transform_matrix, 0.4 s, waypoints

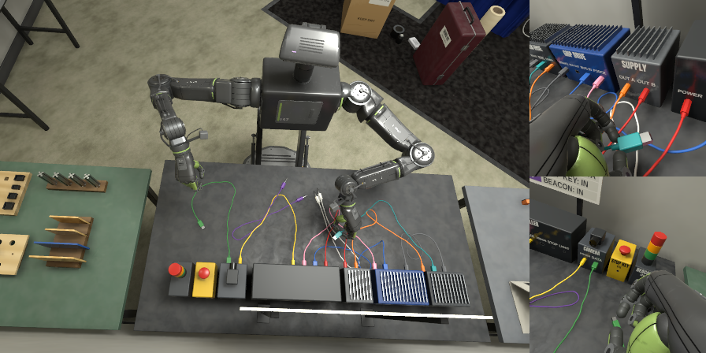R 361 -348 230, 4 38 -92, 100 -7 1, 4, tips 17 33 106, 18 61 108, 6 44 74, -10 40 66, -21 39 59. L 505 190 88, 28 -27 -92, -67 -74 1, 4, tips 18 -33 106, 18 -59 109, 6 -45 63, -10 -42 56, -22 -41 51. Base. Camera 778 -172 1258, -40 5 -92, -1 100 6
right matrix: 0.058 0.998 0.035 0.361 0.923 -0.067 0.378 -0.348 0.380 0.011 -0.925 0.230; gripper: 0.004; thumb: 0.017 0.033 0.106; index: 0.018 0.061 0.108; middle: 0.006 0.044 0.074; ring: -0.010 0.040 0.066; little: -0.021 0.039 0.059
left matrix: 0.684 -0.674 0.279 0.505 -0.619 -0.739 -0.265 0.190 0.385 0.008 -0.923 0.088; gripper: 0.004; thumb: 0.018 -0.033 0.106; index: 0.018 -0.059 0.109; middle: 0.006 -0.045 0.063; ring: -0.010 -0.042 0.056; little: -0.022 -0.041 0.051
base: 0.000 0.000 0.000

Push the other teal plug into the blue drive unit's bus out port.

right matrix: 0.058 0.998 0.036 0.361 0.923 -0.068 0.378 -0.348 0.380 0.011 -0.925 0.230; index: 0.018 0.061 0.107
left matrix: 0.863 -0.364 0.350 0.524 -0.335 -0.931 -0.144 0.290 0.379 0.007 -0.926 0.088; gripper: 0.000; thumb: 0.018 -0.037 0.104; index: 0.019 -0.054 0.106; middle: 0.007 -0.045 0.064; little: -0.021 -0.040 0.052
base: 0.000 0.000 -0.001
